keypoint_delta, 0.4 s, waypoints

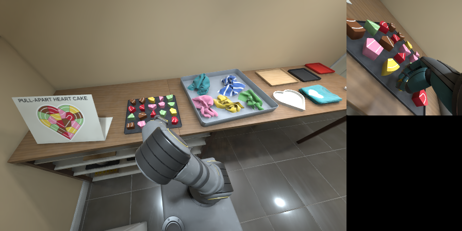R -98 631 418, -2 100 9, -17 -9 98, 8, tips 12 29 104, 18 50 105, 4 50 105. Base. Head -10 52. Camera 696, 0 79 62, 100 0 0

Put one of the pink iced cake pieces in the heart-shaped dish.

R489488504502500491499500503t500496500i500504500m500503500
